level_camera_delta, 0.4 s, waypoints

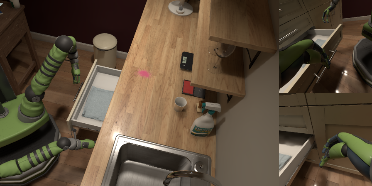R -160 1527 763, 18 83 52, 97 -7 -22, 33, tips 15 17 147, 23 65 144, 6 64 144. L -358 1514 1256, -14 97 -18, -60 6 80, 0, tips 15 -34 146, 23 -45 144, 6 -44 144. Camera 2098, 8 79 61, 100 -10 0

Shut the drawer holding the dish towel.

R500500500499500501501t500499500i500500500m500500500 L480572500500500500501t500497500i499502499m500500499
